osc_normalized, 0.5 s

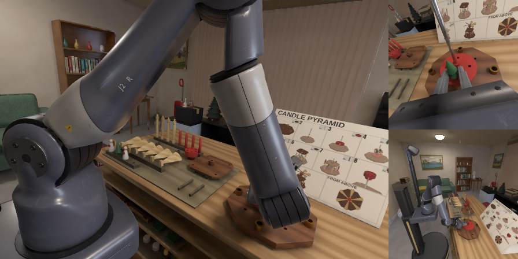R 447 -284 974, 83 24 -50, 28 -96 0, 26. Base. Camera -52 -377 1287, 77 57 -30, 61 -79 7

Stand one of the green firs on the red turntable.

[0.006, -0.002, -0.050, 0.011, -0.009, 0.014, 0.60, 0.000, 0.000, 0.000]
